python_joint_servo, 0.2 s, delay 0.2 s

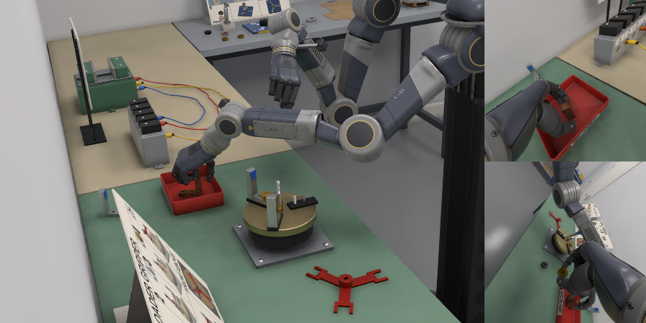R joints 3 26 0 122 49 -116 -54, 398 -92 1043, 28 9 -96, 15 98 14, 10, tips 15 29 124, 15 63 125, 7 45 62, -10 43 56, -22 42 51. L joints -5 58 -47 45 46 -51 18, 639 -105 903, -12 -31 -94, -93 37 0, 42, tips 15 -18 124, 23 -75 125, 6 -76 125, -10 -40 66, -21 -39 59. Torso joints 623. Base. Camera 921 1373 1673, -24 -87 -44, -95 30 -8
right.servo_j([0.057, 0.453, 0.001, 2.132, 0.855, -2.016, -0.938])
right.gripper.move(0.010)
right.move_thumb(0.015, 0.029, 0.124)
right.move_index(0.015, 0.063, 0.125)
right.move_middle(0.007, 0.045, 0.062)
right.move_ring(-0.010, 0.043, 0.056)
right.move_little(-0.022, 0.042, 0.051)
left.servo_j([-0.095, 1.007, -0.818, 0.778, 0.798, -0.885, 0.322])
left.gripper.move(0.042)
left.move_thumb(0.015, -0.018, 0.124)
left.move_index(0.023, -0.075, 0.125)
left.move_middle(0.006, -0.076, 0.125)
left.move_ring(-0.010, -0.040, 0.066)
left.move_little(-0.021, -0.039, 0.059)
torso.move(0.623)
base.move(0.000, 0.000, 0.000)

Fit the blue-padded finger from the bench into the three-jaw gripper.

right.servo_j([0.058, 0.439, -0.001, 2.132, 0.849, -2.005, -0.950])
right.gripper.move(0.000)
right.move_thumb(0.015, 0.039, 0.121)
right.move_index(0.016, 0.055, 0.123)
right.move_little(-0.021, 0.041, 0.051)
left.servo_j([-0.093, 1.007, -0.834, 0.769, 0.811, -0.871, 0.320])
left.move_thumb(0.015, -0.019, 0.124)
torso.move(0.635)
